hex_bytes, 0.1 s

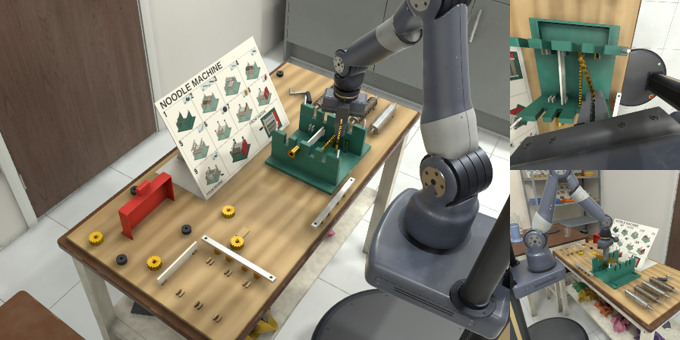R 244 892 1098, 0 100 1, 97 0 -24, 4. Base. Camera 1791, 1 69 73, 100 -1 0

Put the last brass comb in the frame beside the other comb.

8097FB88C7FE801897FFF800800800
